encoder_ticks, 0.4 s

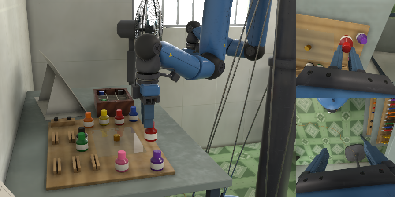R joints 0 -6 117 0 -111 33, 390 -216 120, 0 0 -100, 54 84 0, 94. L joints 79 -2 116 0 -114 -32, 141 538 135, 0 0 -100, -74 68 0, 20. Torso joints 765. Base. Camera -396 1317 496, 54 -79 -29, -82 -57 1
2050,1982,3377,2048,787,2419,94,2950,2023,3366,2046,753,1684,20,765,0,0,2048

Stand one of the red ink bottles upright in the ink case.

2050,1982,3376,2049,787,2418,94,2884,2003,3401,2046,738,1715,0,765,0,0,2048
